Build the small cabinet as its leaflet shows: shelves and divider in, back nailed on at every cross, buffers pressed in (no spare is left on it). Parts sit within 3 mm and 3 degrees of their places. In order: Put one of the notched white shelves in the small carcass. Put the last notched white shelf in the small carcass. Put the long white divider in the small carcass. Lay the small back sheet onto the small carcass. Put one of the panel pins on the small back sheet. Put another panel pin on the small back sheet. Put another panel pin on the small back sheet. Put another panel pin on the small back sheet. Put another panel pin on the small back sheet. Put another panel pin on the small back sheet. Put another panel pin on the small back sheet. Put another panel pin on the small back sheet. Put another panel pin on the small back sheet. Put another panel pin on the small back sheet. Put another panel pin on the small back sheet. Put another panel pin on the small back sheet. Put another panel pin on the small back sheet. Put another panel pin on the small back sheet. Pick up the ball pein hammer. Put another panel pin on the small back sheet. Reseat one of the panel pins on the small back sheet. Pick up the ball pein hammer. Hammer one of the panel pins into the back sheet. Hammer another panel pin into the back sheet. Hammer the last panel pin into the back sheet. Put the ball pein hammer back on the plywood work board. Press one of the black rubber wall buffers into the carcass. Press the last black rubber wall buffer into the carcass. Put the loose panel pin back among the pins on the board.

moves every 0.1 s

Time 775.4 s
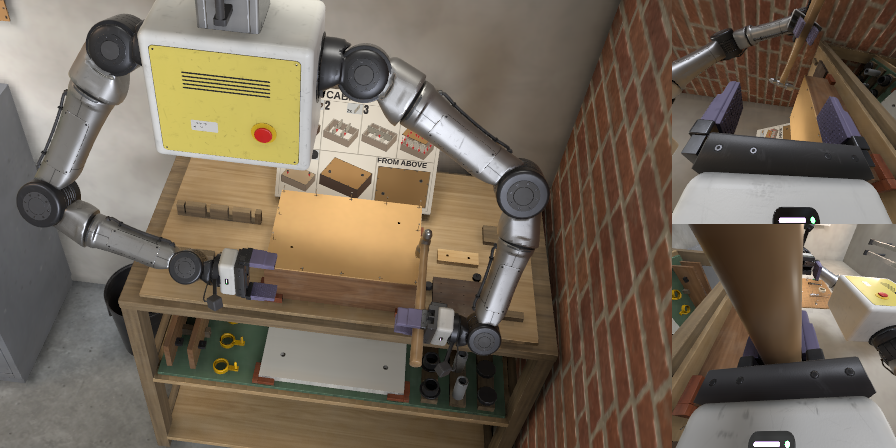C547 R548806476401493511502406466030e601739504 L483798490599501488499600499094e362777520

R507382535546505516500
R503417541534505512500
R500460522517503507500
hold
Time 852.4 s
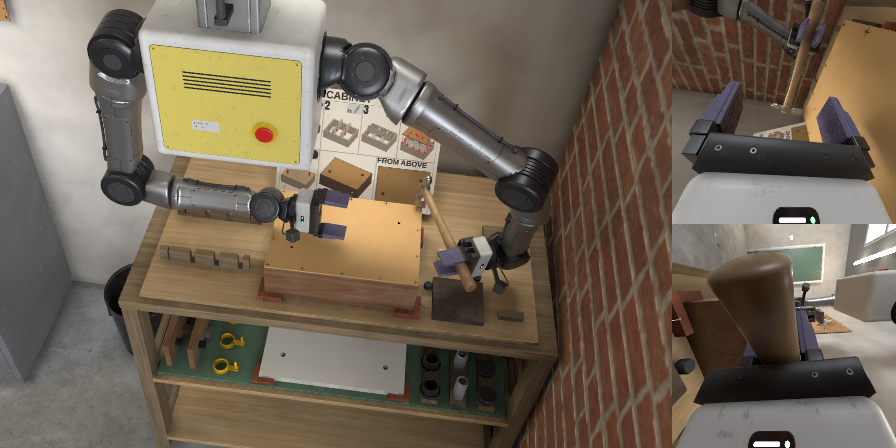C547 R574818516405501469501400493032e602741508 L520798535599501483499600499094e394791554

R510477483510500505500
R515416485524499523500
R505404506526501527500
R488411532526504527500
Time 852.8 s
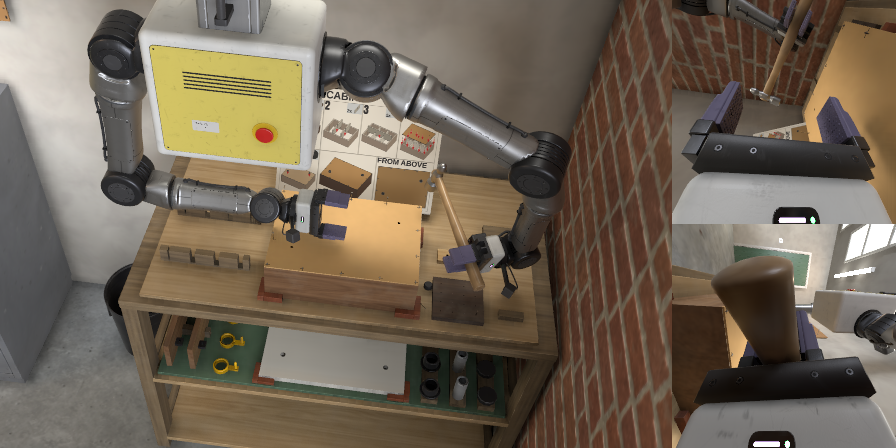C547 R577798512406491469519407470031e609724509 L521798535599501483499600499094e394791554

R477423542523505525500
R484451528515503516500
R495480511
R499496501
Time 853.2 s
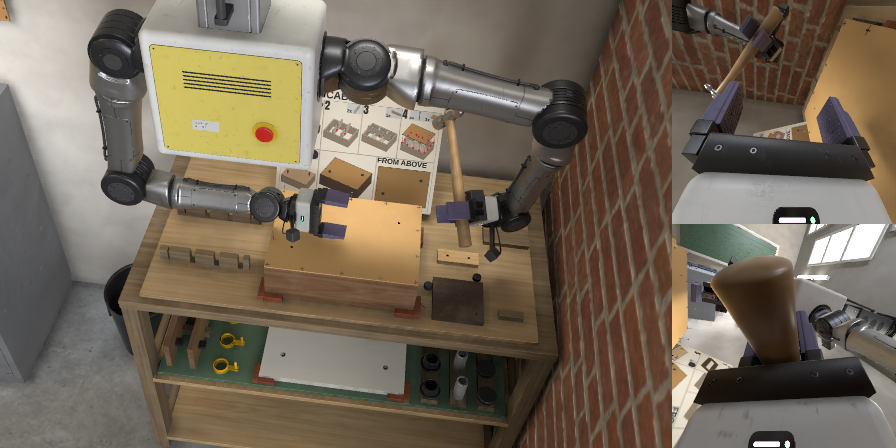C547 R571777524408476469537421451030e615709523 L520798536599501484499600499094e394791554

R499499500
R500504500501500499500
R503531496492498490500
R504561490483496481500
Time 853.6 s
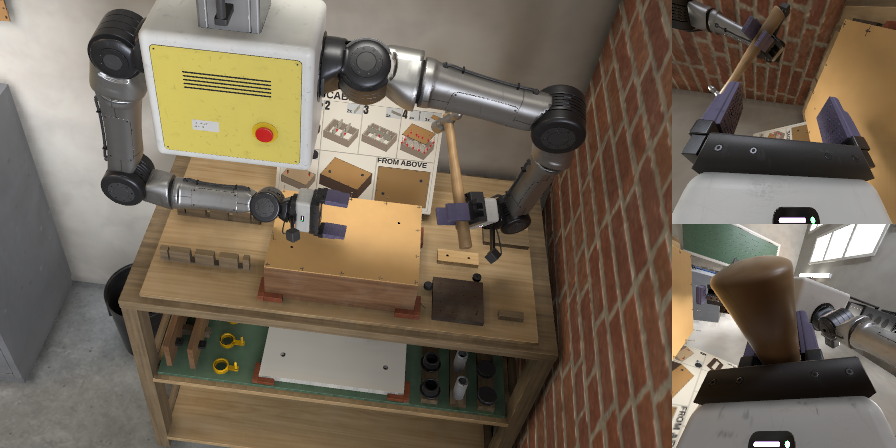C547 R571779523408476470536419453030e614712519 L520798536599501484499600499094e394791554

R503582486477495475500
R504597483472497469500
R506604482470499466500
R510545480490500485500
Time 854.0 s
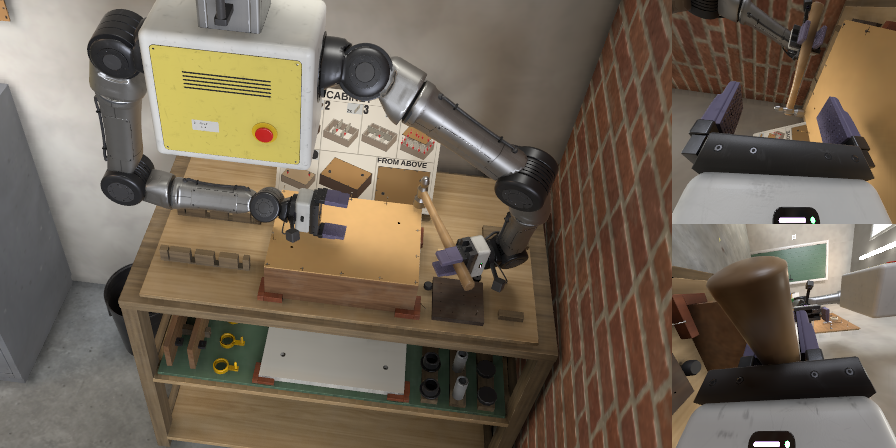C547 R573819517405502469499400496035e602741508 L520798535599501483499600499094e394791554

R515462480513500510500e514469494
R516409491525500525500
R503405516527502528500
R486413541526504526500
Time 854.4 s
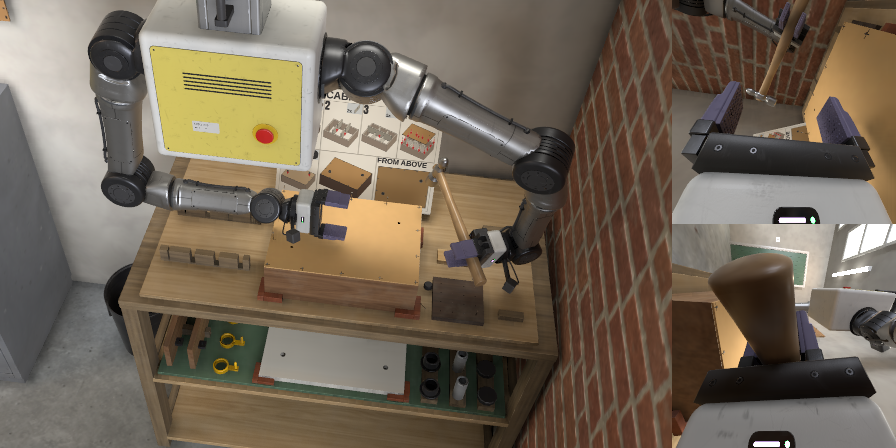C547 R577795514406489469521407469030e610722510 L521798535599500483499600499094e394792554

R479429545522504523500
R487457527513503514500
hold
hold
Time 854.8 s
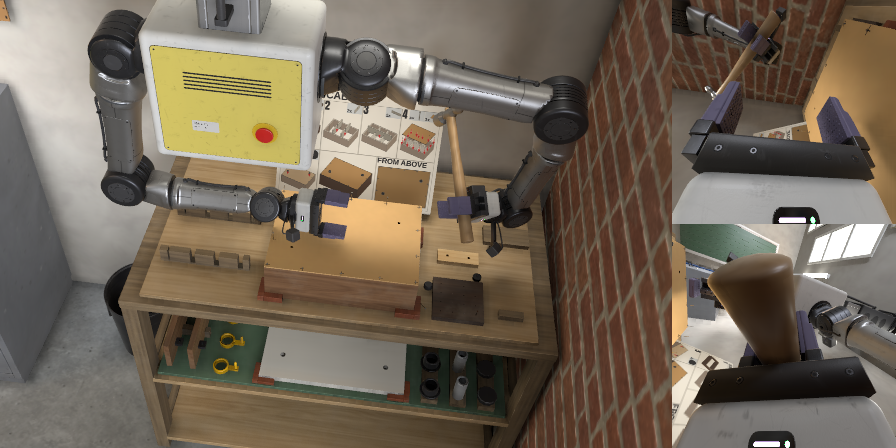C547 R572776526408476469537421452030e616708525 L520798536599501484499600499094e394792554

hold
R502531494492497490500e493525472
R504564485481495479500
R503588478474496472500
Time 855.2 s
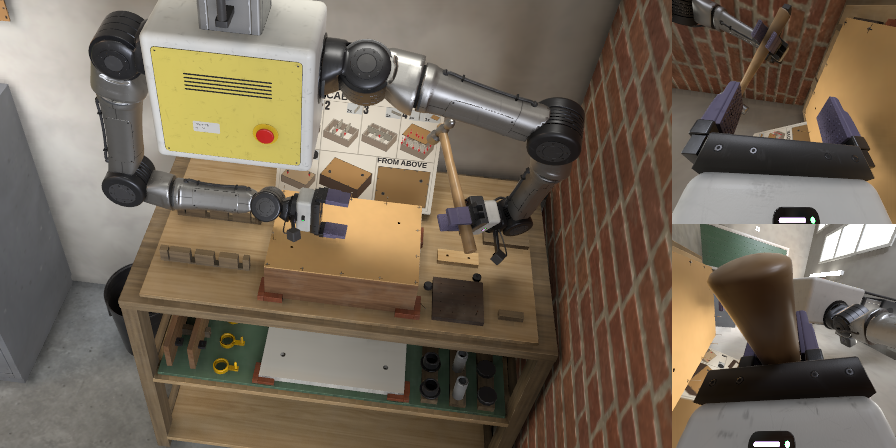C547 R573788523406483469527409468030e612718514 L521798536599501483499600500094e394793554

R504600479472498469500
R507603481471499468500
R510538481493500488500
R516456479514499512500
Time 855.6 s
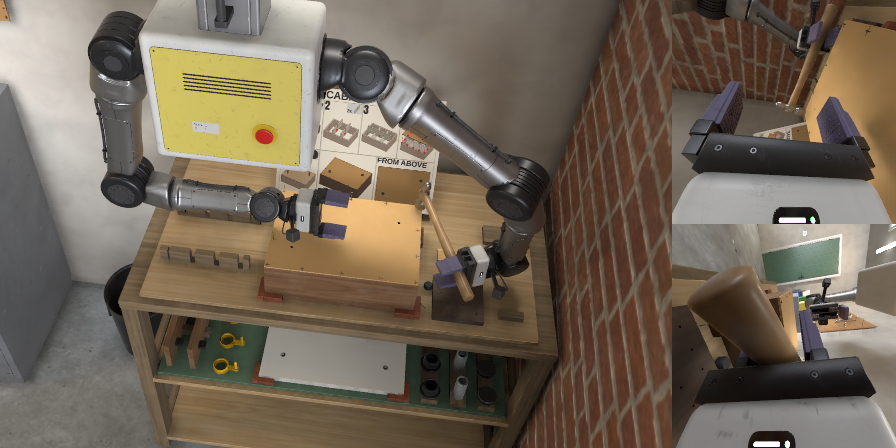C547 R574821515405504469497400495035e601742507 L520798536599501483499600499094e394792554

R516407492525500525500
R500403522528503528500
R481411547527505528500
R478434544520504522500
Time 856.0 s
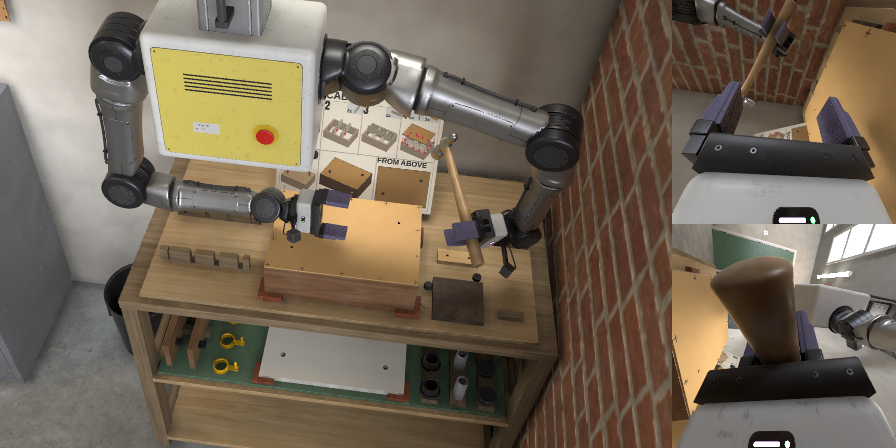C547 R575785521406482469530413460030e614713518 L521798535599501484499600499094e394792554

R488465523510502512500
hold
hold
R500500501503500500500
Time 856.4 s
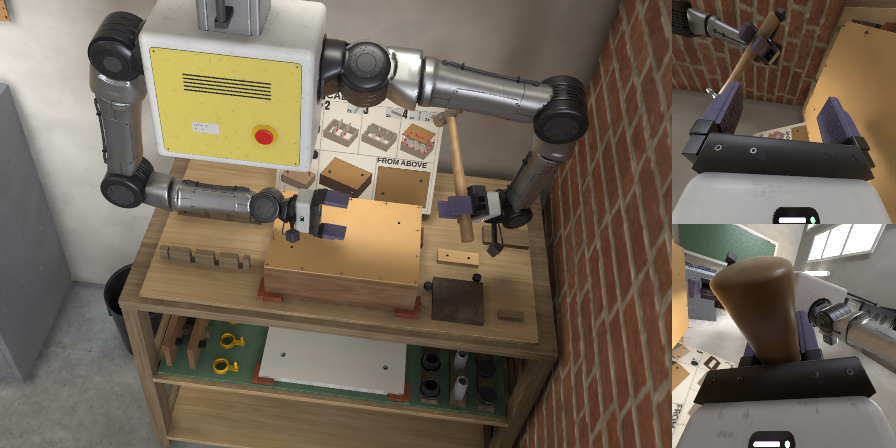C547 R572776526408475470537420454030e616708526 L520798535599501483499600499094e394792554

R501517497498499494500
R503548487487496484500
R503574478478495477500
R503593476473497471500
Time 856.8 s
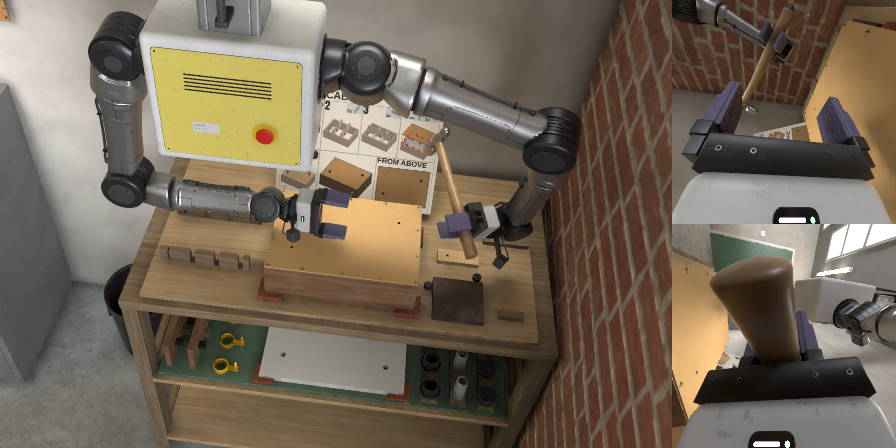C547 R573793522406486469523406474030e611722512 L521798535599501483499600499094e394792554

R504607478470499466500
R508576479480500476500
R513494480507500502500
R518425482519499520500
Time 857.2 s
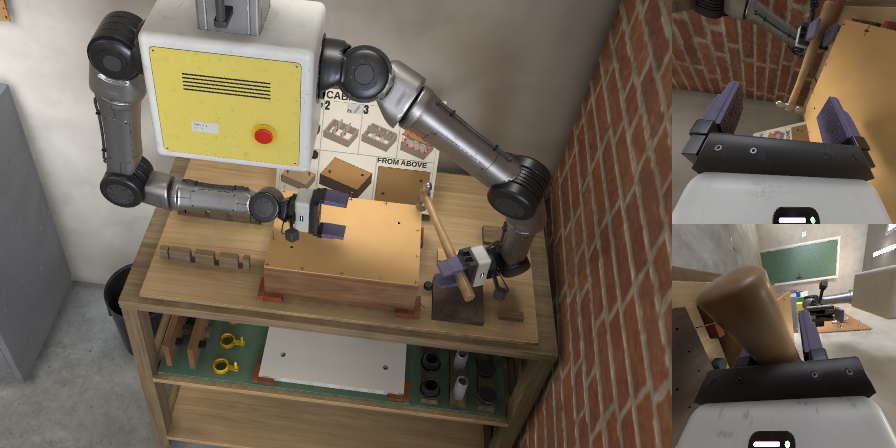C547 R575817514405502469500400491032e603739507 L520798536599501483499600499094e394792554

R508400507526501527500
R488404540529504529500
R476420553525505526500
R482452534514503516500
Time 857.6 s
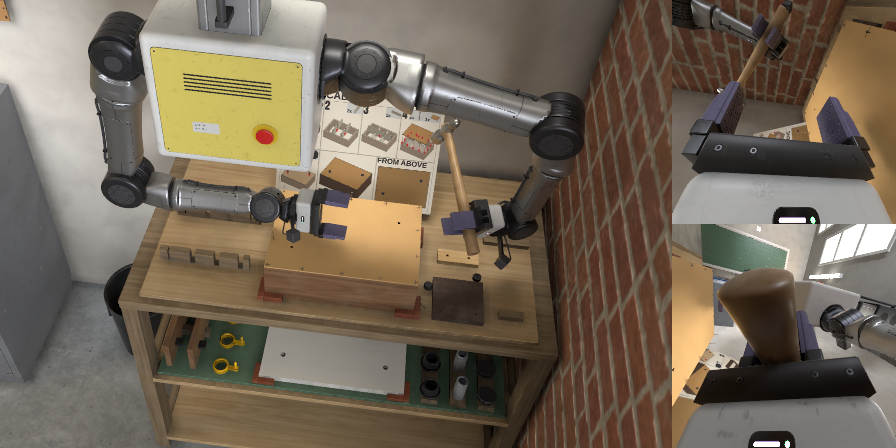C547 R573780524407479469533417456030e615710523 L520798536599501484499600499094e394792554

R494482511
hold
hold
R504532492493498490500
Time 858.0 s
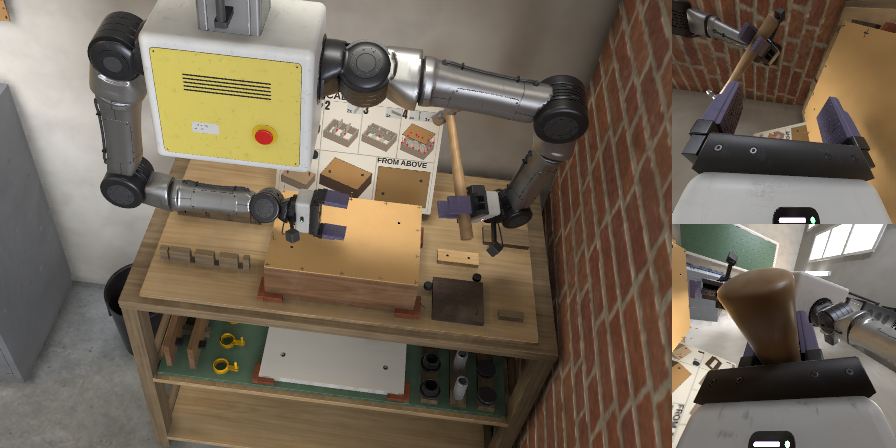C547 R572776526408475470537419455030e616708526 L520798535599501483499600499094e394792554

R508566481483495480500
R506590472474496473500
R503604473471498468500
R503602477472499467500
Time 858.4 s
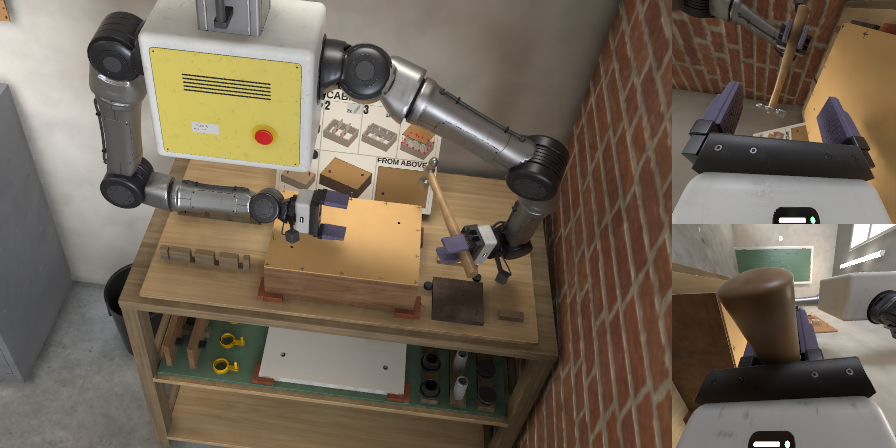C547 R574809518405496469507401492030e606734508 L520798535599501483499600499094e394792554

R508533478495500489500
R514450478514499513500
R514403495526500527500
R498396530531503532500
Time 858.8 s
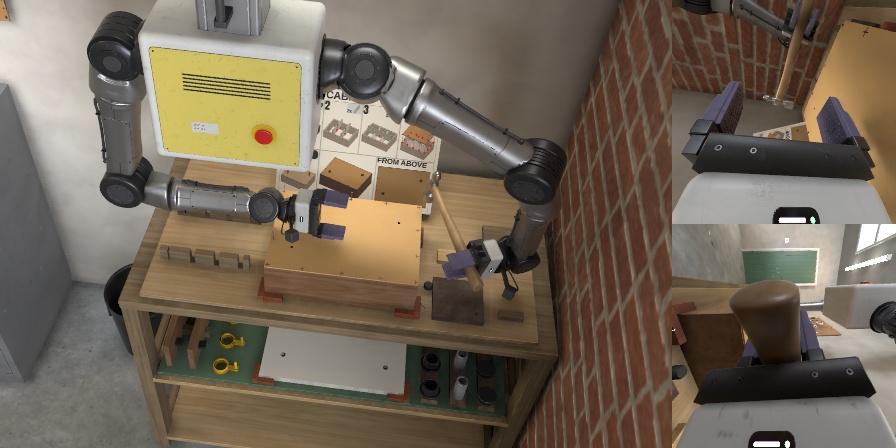C547 R577807510405496469510402484032e608726508 L520798535599501483499600499094e394792554

R484411550529505529500
R485447536517504519500
R495480512
R500496499
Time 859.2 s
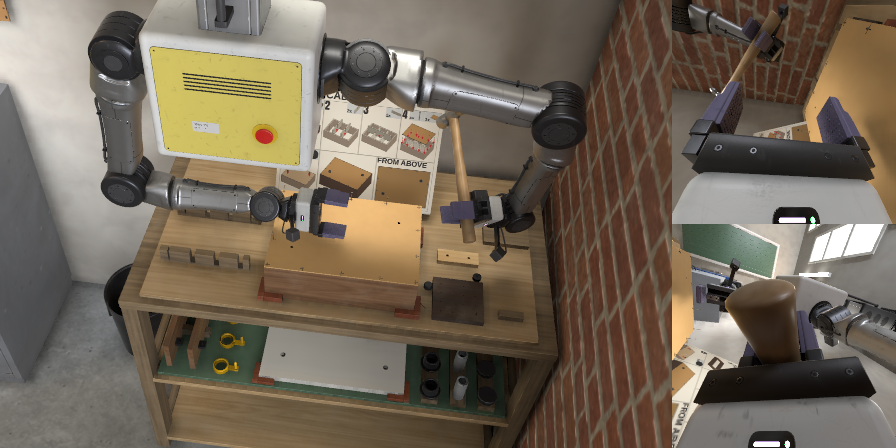C547 R573778524408476469537419454031e615710523 L520798536599501484499600500094e394792554

R500499500503500500500
R500499502
hold
hold
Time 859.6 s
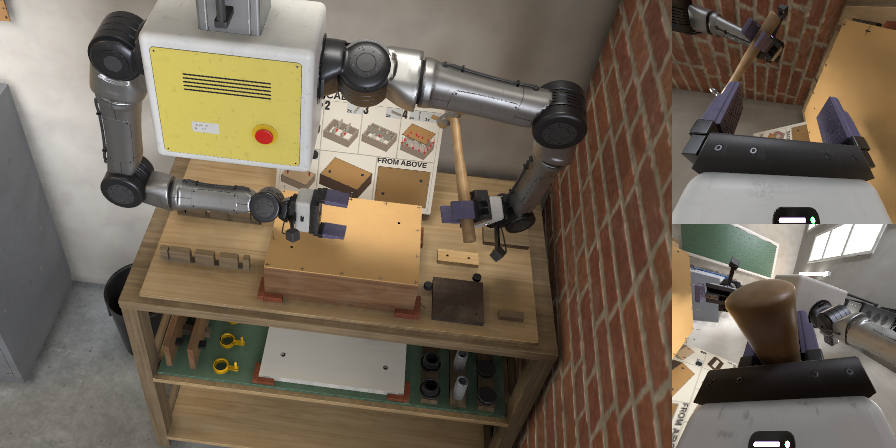C547 R573778524408475470537419455031e615709524 L520798535599501484499600499094e394792554

R501534488491497489500
R502568478480495478500
R499594471470496469500
R498607477466498463500
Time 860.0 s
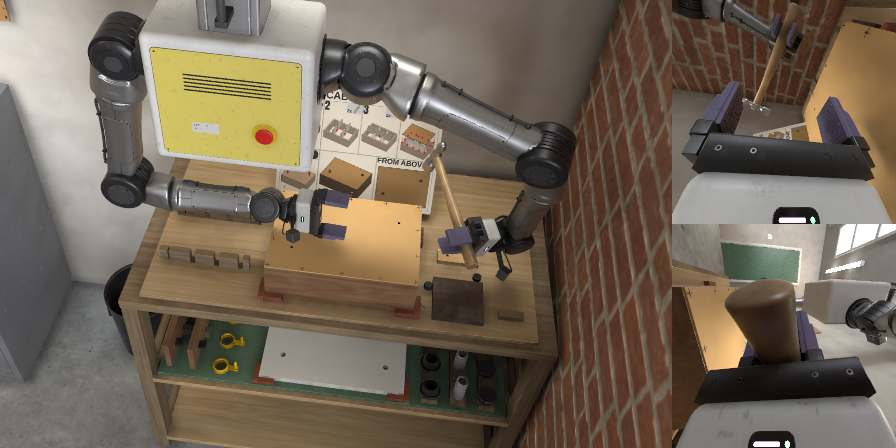C547 R574795518406486469522405477031e608727509 L520798535599501483499600499094e394792554

R503575484478499473500
R511491486509500503500
R514434490524495522500e520453506
R505445506531487524500
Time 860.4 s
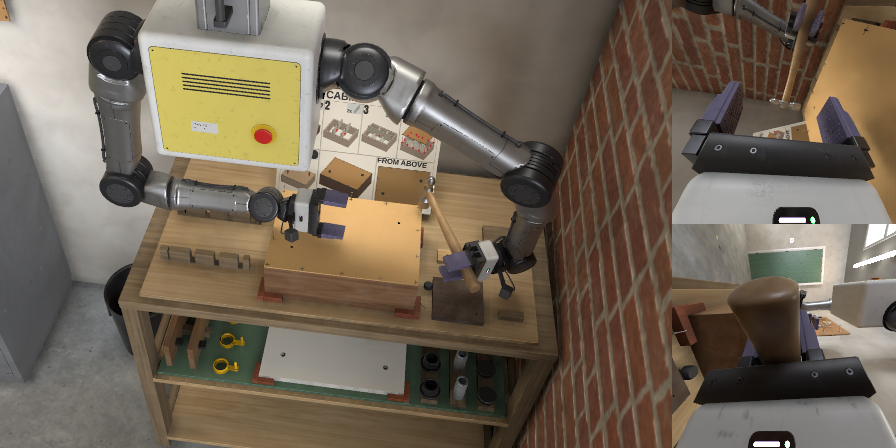C547 R576806511406496467511402482031e607730507 L520798535599501483499600499094e394792554

R491480525534481518500
R482501532533478513500
R485502526529481511500
R495500514518490507500
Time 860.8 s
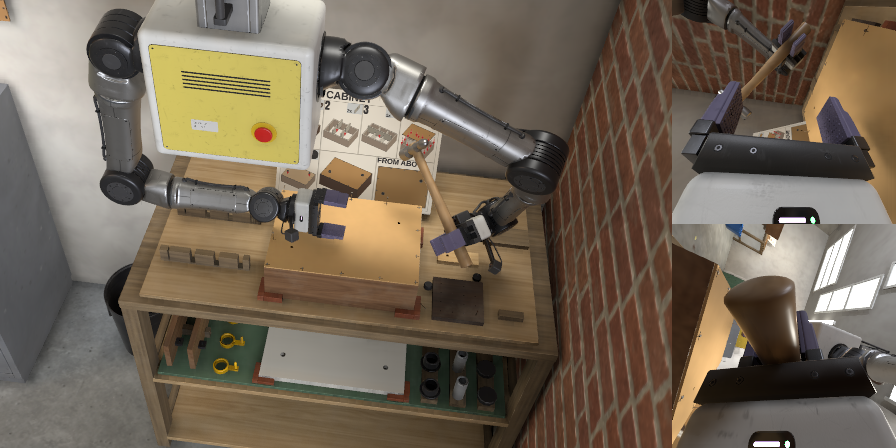C547 R572801521420499440539423450031e608729512 L520798535599501484499600499094e394791554

hold
hold
R499500500502500501500
hold
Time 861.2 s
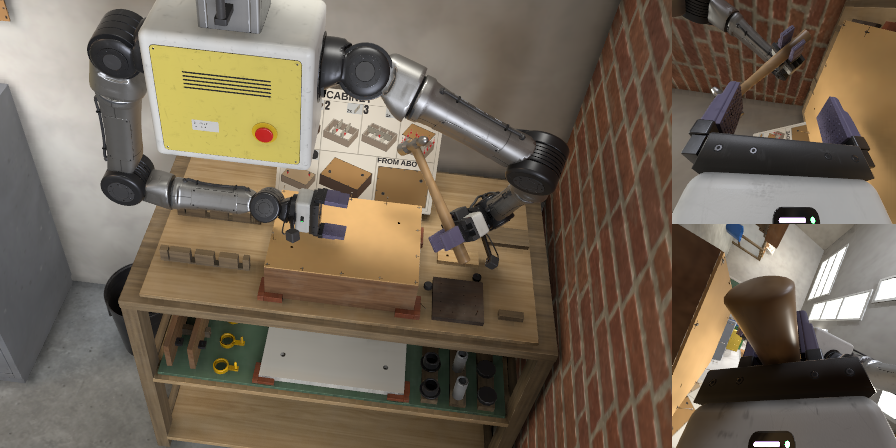C547 R571801522422500438542426448031e608730512 L520798535599501483499600499094e394791554

R500499501503500501500
hold
hold
R503513500485500488500
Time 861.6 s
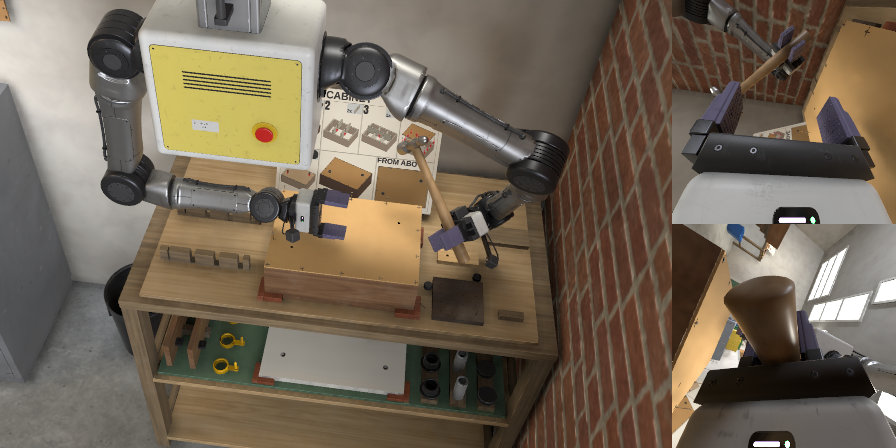C547 R571801522422500438542426447031e608730512 L520798535599501483499600499094e394791554

R505526500468500474500
R505535499457500465500
R504530499464499469500
R505505498495500495500e502502506
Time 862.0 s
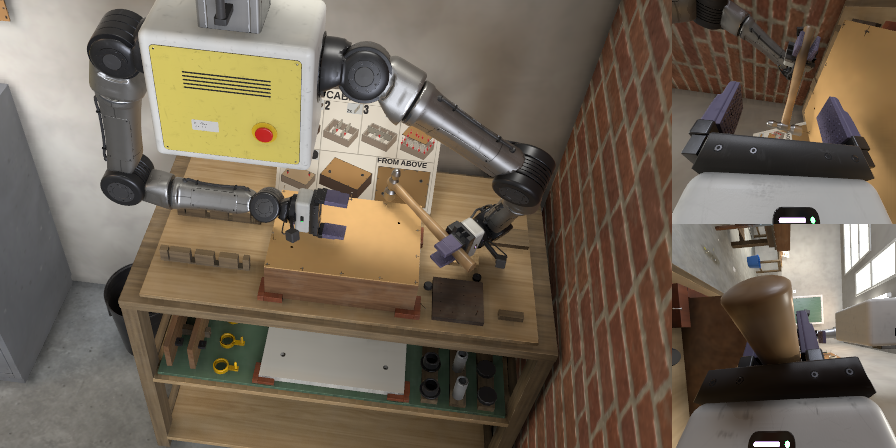C547 R573813522422499438506400494032e604741514 L520798535599501484499600499094e394791554

R504477498525500519500
R496450502540500531500
R487437508542500533500
R488454508527500522500
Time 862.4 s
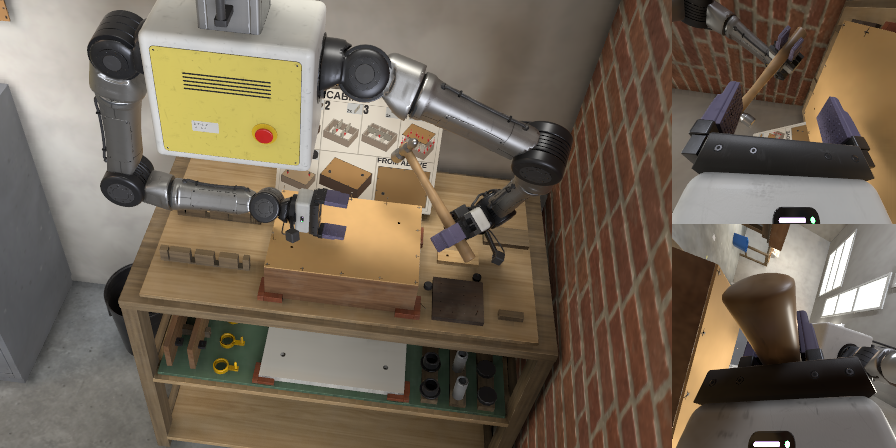C547 R572800522422501438532415458031e611723517 L520798535599501483499600499094e394792554

hold
R498497500502500502500
hold
hold
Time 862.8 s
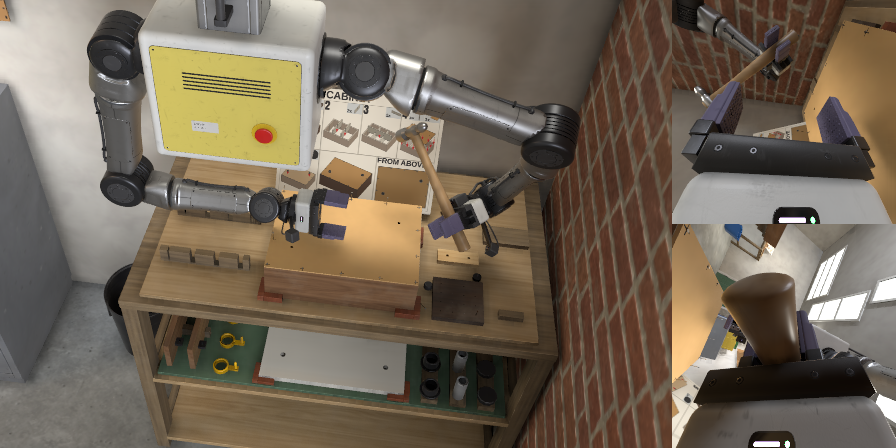C547 R570792523422500437542427447031e613718519 L520798535599501483499600499094e394792554

R505525499485500487500
R508552497468501473500
R507569495457501465500
R507561495463500469500
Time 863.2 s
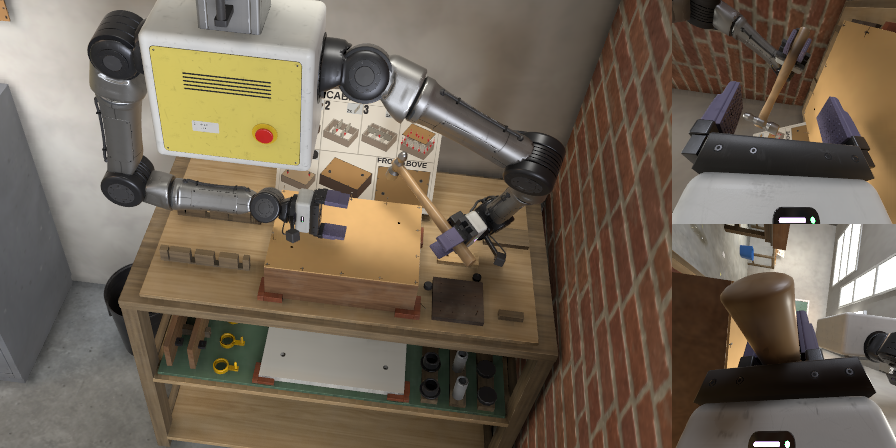C547 R573809523422500438514403483031e606736515 L520798535599501483499600499094e394792554

R508514495494499494500
R507458496522500519500
R497405508527503537500
R484378523521505546500
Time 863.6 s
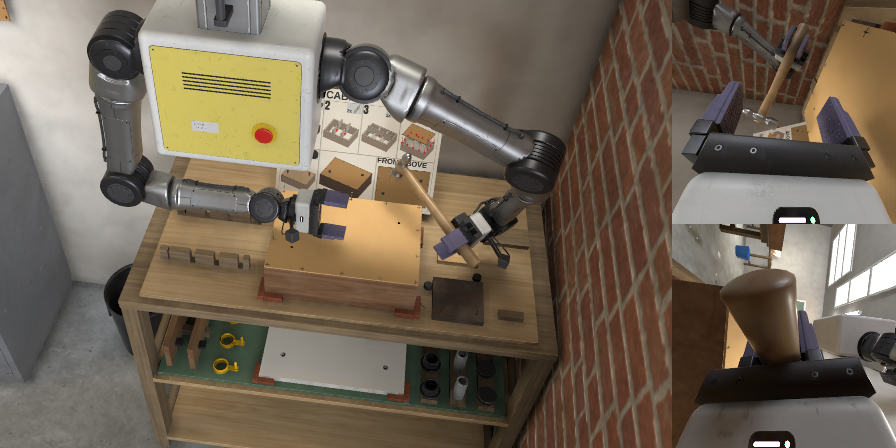C547 R574798522422494438530409471031e610727516 L520798535599501483499600499094e394792554

R483408523510504534500
R491459511503502516500
R497492501
R499499499501500502500
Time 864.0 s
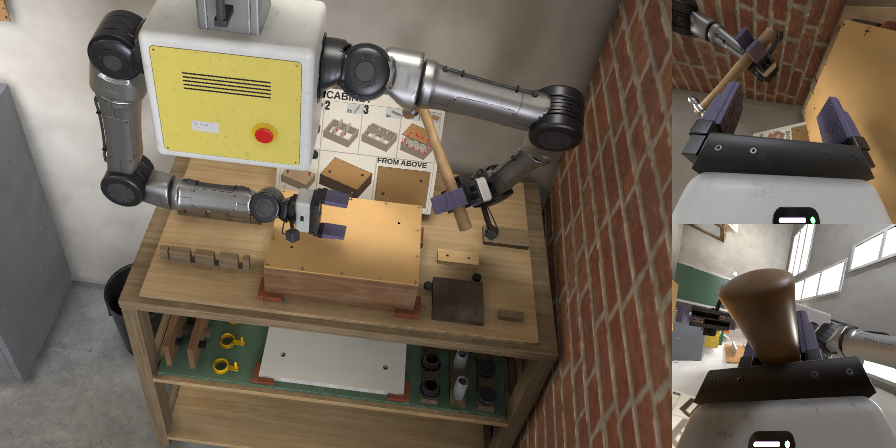C547 R569775527424476440554424463031e615712524 L520798535599501483499600499094e394792554

hold
hold
R504544494494497483500
R508590489485494464500
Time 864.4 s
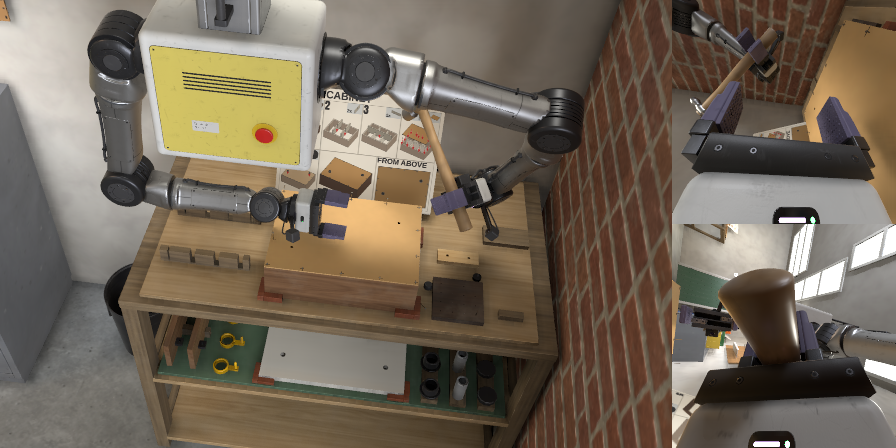C547 R571780527423479439548419466031e614716521 L521798535599501483499600499094e394792554

R508620485478496453500
R508621486481498453500
R513552488495500481500
R518451490513499519500e518461497
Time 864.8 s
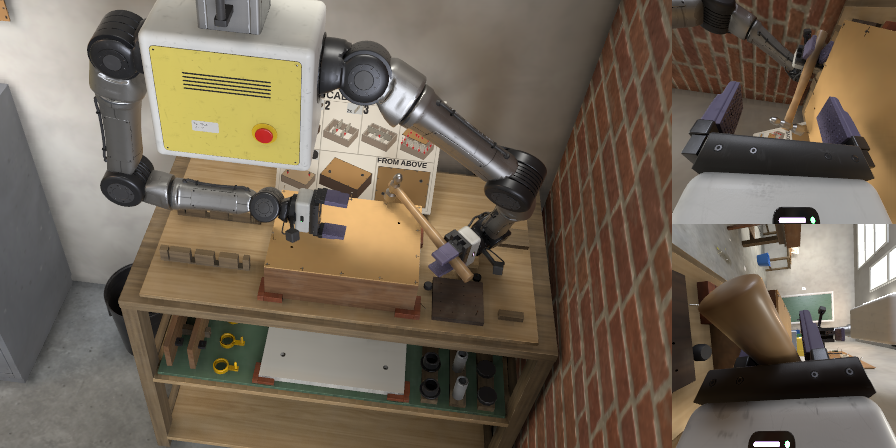C547 R573821523421504439500400492037e602745515 L520798535599501484499600499094e394792554

R507387503521501541500
R484375524524504548500
R474411528517505536500
R484458515508503518500
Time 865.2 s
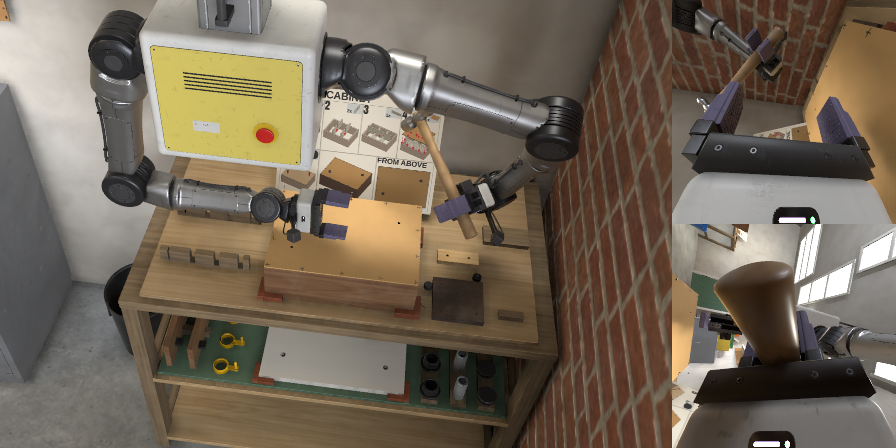C547 R571777528424479439552423463030e614714522 L521798536599501484499600499094e394792554

hold
hold
R503544496493497483500
R505590490485494465500
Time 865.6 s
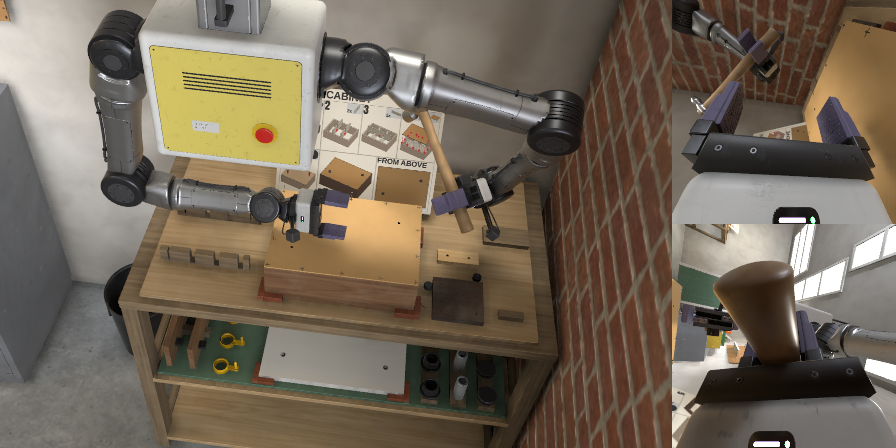C547 R571780528423480439548419466030e613717520 L521798536599501484499600499094e394792554

R504620484478496454500
R507620484481498453500
R514551488495499480500
R518450490513500518500
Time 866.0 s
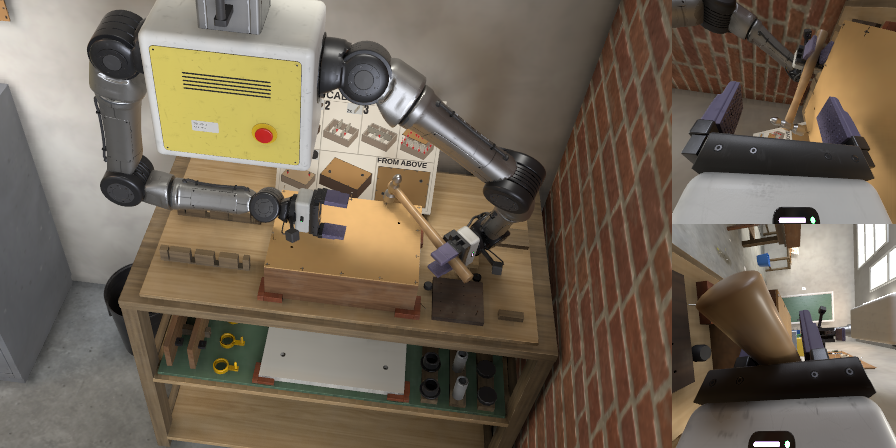C547 R573821523421504439500400492037e602745515 L520798535599501484499600499094e394792554

R505387504521501541500
R480376526524504548500
R471412530518505537500
R482459516508503519500
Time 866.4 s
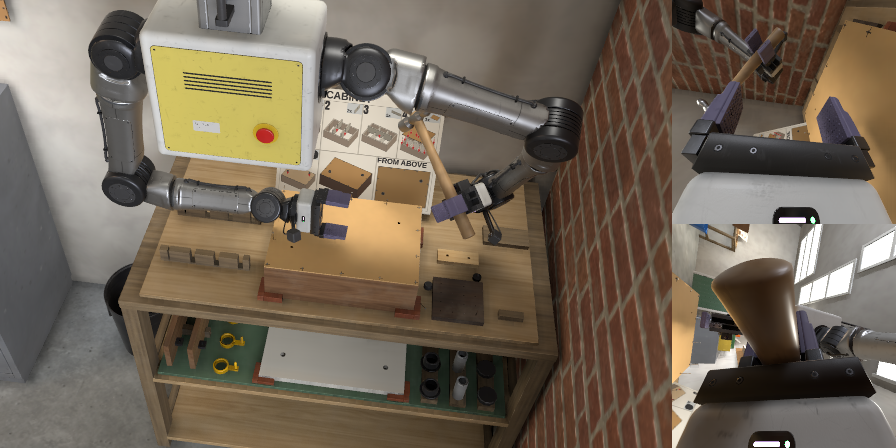C547 R569778529424479439551422463030e614715522 L521798536599501484499600499094e394792554

hold
hold
R506547495493497482500
R511595489485494462500
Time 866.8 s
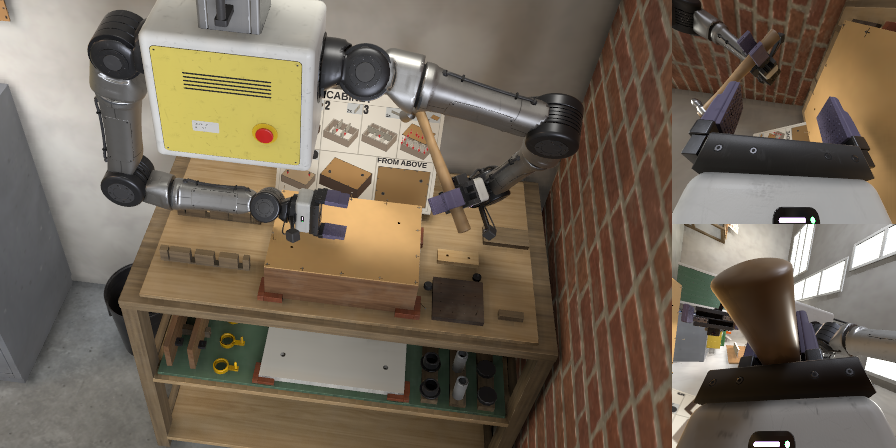C547 R570781529423480439548419467030e613718520 L521798536599501484499600499094e394792554

R509624482478496452500
R508618482481498454500e463576493
R513541486497500484500
R519442488514500521500
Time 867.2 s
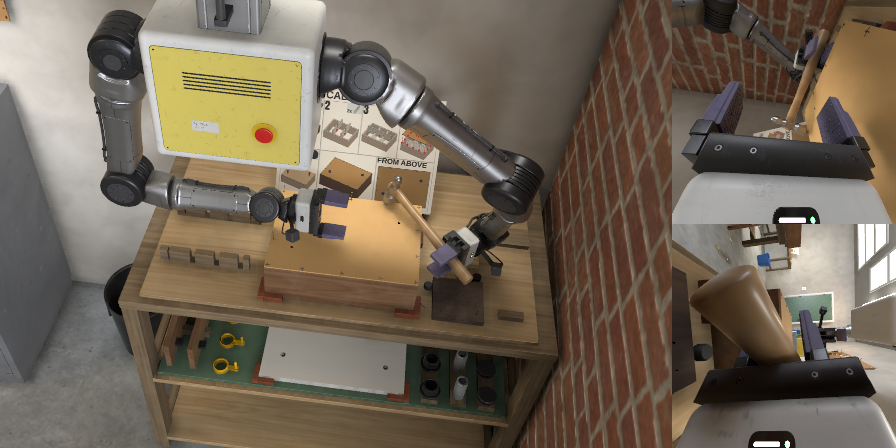C547 R573821522421504439503401490035e601746514 L520798536599501484499600499094e394792554

R505383506521501542500
R479377529523504548500
R470417531517505535500
R483463515
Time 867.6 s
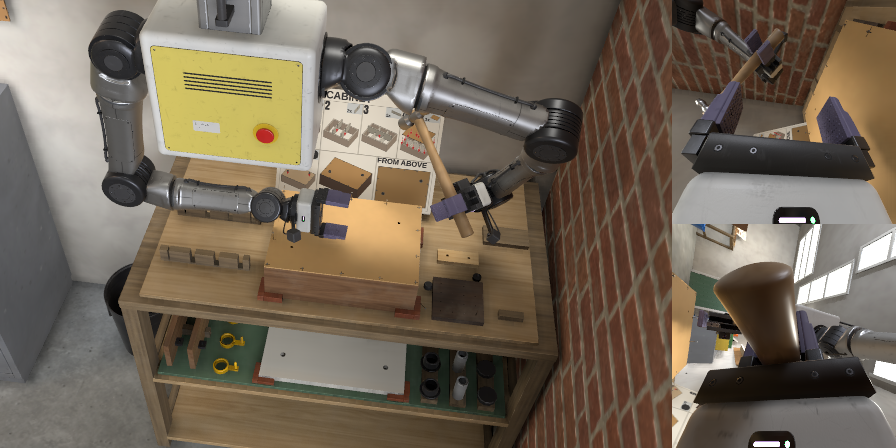C547 R570780528424480439550421464030e614715522 L521798535599500484499600499094e394792554

R496492502501501504500
hold
R501502501502500500500
R505538495496497486500
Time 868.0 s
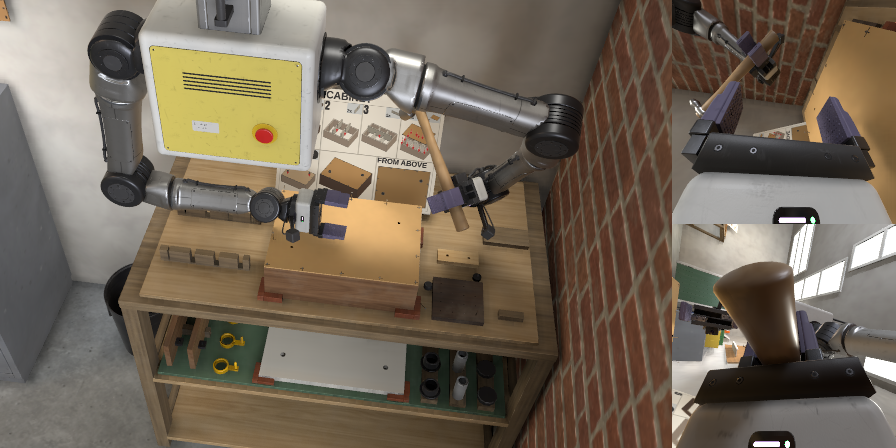C547 R568776529424476440553424463030e614715522 L520798535599501483499600499094e394792554

R510584487486495467500
R510616482479496455500
R510623482479499452500
R514560485493499477500
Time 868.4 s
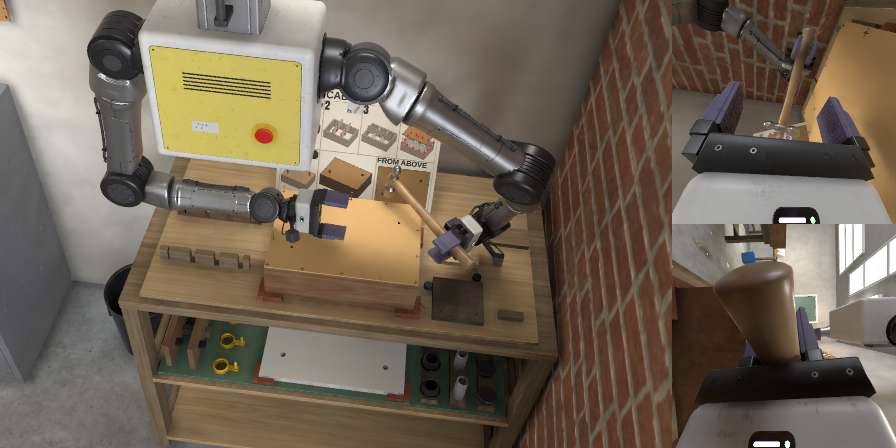C547 R572817524421500439505400492033e603744515 L520798535599501483499600499094e394792554

R520460486512499515500e516466495
R510393500521500539500
R484377524522504546500
R469405534517506538500
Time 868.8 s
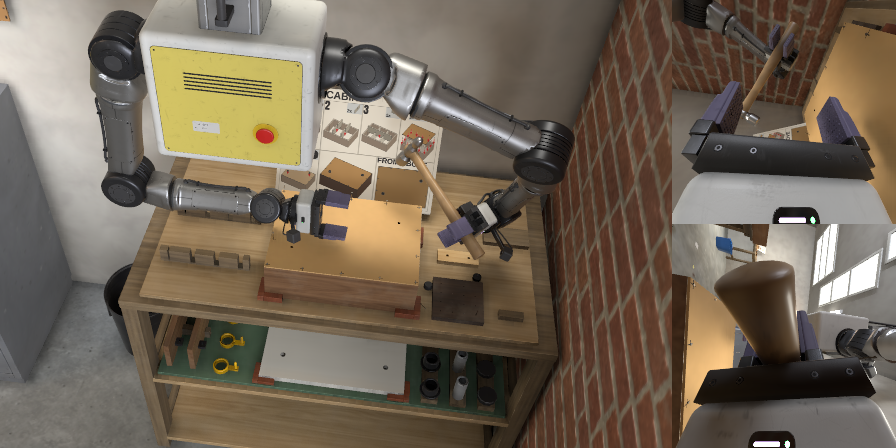C547 R576794522422489438534410474030e612722517 L521798535599501483499600499094e394792554

R478451521508504521500
hold
hold
hold
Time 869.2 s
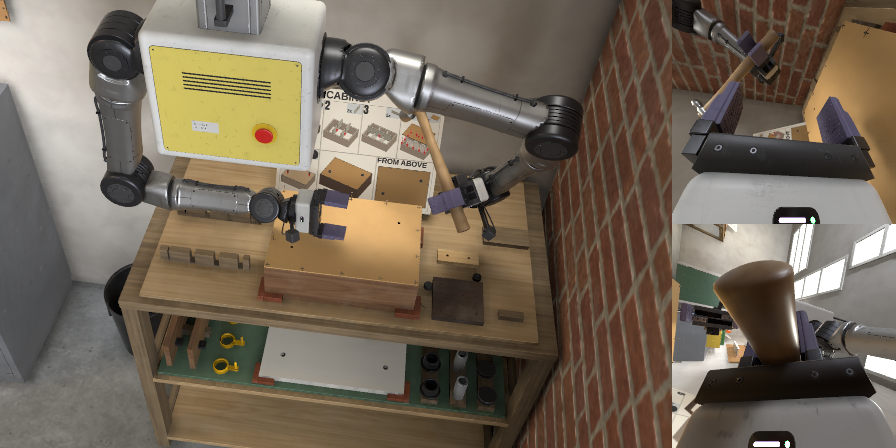C547 R568776529424475440553423464030e614715521 L520798535599501483499600499094e394792554

R505546494494496482500
R511594486484493463500
R510621481477495453500
R510618484481498454500
